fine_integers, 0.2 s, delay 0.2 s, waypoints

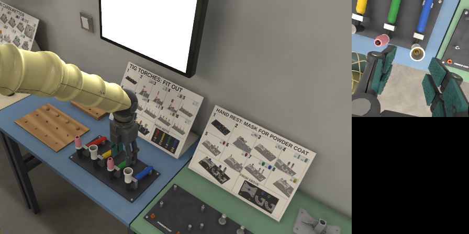R 561 -503 217, 0 0 -100, 0 -100 0, 54. Base. Camera 21 -1010 1026, 66 39 -64, 57 -81 10
56094,-50315,21674,-31379,-2,21,5433,0,0,0

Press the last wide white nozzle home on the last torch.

55088,-43682,24674,-31370,-3,13,7293,-2,11,1
